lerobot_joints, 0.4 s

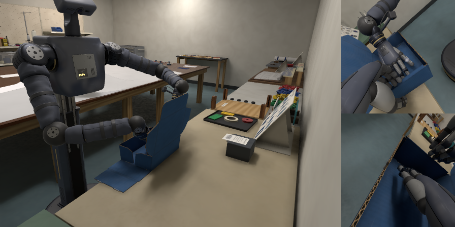R joints 34 11 -51 83 56 -69 -43, 471 47 792, 0 -1 -100, 6 100 -1, 30, tips 56 104 75, 27 144 97, 4 154 102, -18 145 97, -39 121 88. L joints 56 53 -68 96 102 -64 -60, 483 190 896, 0 -1 -100, 2 100 -1, 32, tips 15 -24 125, 21 -72 126, 4 -71 125, -12 -71 122, -27 -72 110. Torso joints 733. Base. Camera 1035 -721 1347, -48 81 -34, 85 52 3
{"right_j1.pos": 33.6, "right_j2.pos": 11.2, "right_j3.pos": -50.7, "right_j4.pos": 82.6, "right_j5.pos": 56.0, "right_j6.pos": -69.1, "right_j7.pos": -42.7, "right_grip.pos": 31, "right_thumb_x.pos": 56.0, "right_thumb_y.pos": 103.5, "right_thumb_z.pos": 74.6, "right_index_x.pos": 26.8, "right_index_y.pos": 143.6, "right_index_z.pos": 96.7, "right_middle_x.pos": 4.1, "right_middle_y.pos": 153.6, "right_middle_z.pos": 101.6, "right_ring_x.pos": -17.7, "right_ring_y.pos": 144.8, "right_ring_z.pos": 97.5, "right_little_x.pos": -39.4, "right_little_y.pos": 120.7, "right_little_z.pos": 88.1, "left_j1.pos": 55.9, "left_j2.pos": 53.1, "left_j3.pos": -68.2, "left_j4.pos": 95.7, "left_j5.pos": 101.6, "left_j6.pos": -64.1, "left_j7.pos": -60.1, "left_grip.pos": 34, "left_thumb_x.pos": 14.7, "left_thumb_y.pos": -24.0, "left_thumb_z.pos": 124.6, "left_index_x.pos": 21.0, "left_index_y.pos": -72.0, "left_index_z.pos": 125.8, "left_middle_x.pos": 4.0, "left_middle_y.pos": -71.0, "left_middle_z.pos": 125.4, "left_ring_x.pos": -12.0, "left_ring_y.pos": -70.7, "left_ring_z.pos": 122.0, "left_little_x.pos": -27.4, "left_little_y.pos": -72.1, "left_little_z.pos": 109.5, "t1.pos": 732.7, "forward.pos": 0.0, "left.pos": 0.0, "turn_left.pos": 0.0}

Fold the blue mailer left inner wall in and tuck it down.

{"right_j1.pos": 34.1, "right_j2.pos": 10.8, "right_j3.pos": -51.2, "right_j4.pos": 81.7, "right_j5.pos": 55.3, "right_j6.pos": -69.8, "right_j7.pos": -42.4, "right_grip.pos": 28, "right_thumb_x.pos": 55.4, "right_thumb_y.pos": 103.5, "right_thumb_z.pos": 75.2, "right_index_x.pos": 26.6, "right_index_y.pos": 144.1, "right_index_z.pos": 96.4, "right_middle_x.pos": 5.4, "right_middle_y.pos": 145.5, "right_middle_z.pos": 109.6, "right_ring_x.pos": -17.6, "right_ring_y.pos": 144.4, "right_ring_z.pos": 97.2, "right_little_x.pos": -40.4, "right_little_y.pos": 122.9, "right_little_z.pos": 84.9, "left_j1.pos": 55.4, "left_j2.pos": 52.7, "left_j3.pos": -68.5, "left_j4.pos": 94.8, "left_j5.pos": 101.2, "left_j6.pos": -63.9, "left_j7.pos": -60.8, "left_grip.pos": 32, "left_thumb_x.pos": 14.6, "left_thumb_y.pos": -23.6, "left_thumb_z.pos": 124.7, "left_index_x.pos": 21.0, "left_index_y.pos": -68.7, "left_index_z.pos": 124.7, "left_middle_x.pos": 4.0, "left_middle_y.pos": -70.4, "left_middle_z.pos": 125.2, "left_ring_x.pos": -12.0, "left_ring_y.pos": -70.7, "left_ring_z.pos": 122.0, "left_little_x.pos": -27.6, "left_little_y.pos": -72.0, "left_little_z.pos": 109.5, "t1.pos": 732.1, "forward.pos": 0.0, "left.pos": 0.0, "turn_left.pos": 0.0}
